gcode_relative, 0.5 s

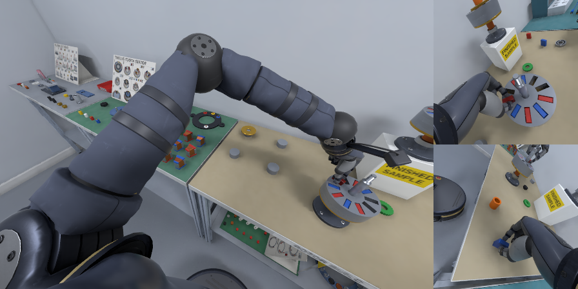R 410 -630 38, 1 0 -100, 37 93 0, 5, tips 15 33 125, 16 62 125, 6 43 74, -10 41 66, -22 39 60. L 526 -174 140, -11 -18 -98, -83 56 -1, 2, tips 15 -34 124, 16 -57 126, 7 -45 63, -10 -43 56, -22 -42 51. Base. Camera 123 38 521, 64 34 -69, 47 -88 0

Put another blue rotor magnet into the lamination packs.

T1 G91 G1 X0.0 Y0.0 Z0.0 A0.0 B0.0 C0.0 S0.0
T1 M100 (thumb) 0.5 8.1 -1.5
T1 M100 (index) 0.3 -6.7 -1.5
T2 G91 G1 X0.8 Y2.4 Z15.8 A0.2 B0.1 C0.0 S12.0
T2 M100 (thumb) -0.3 6.3 -0.2
T2 M100 (index) -1.1 -10.3 0.2
T2 M100 (middle) 0.0 1.5 5.5
T2 M100 (ring) 0.3 2.1 4.5
T2 M100 (little) -0.6 -0.1 3.0
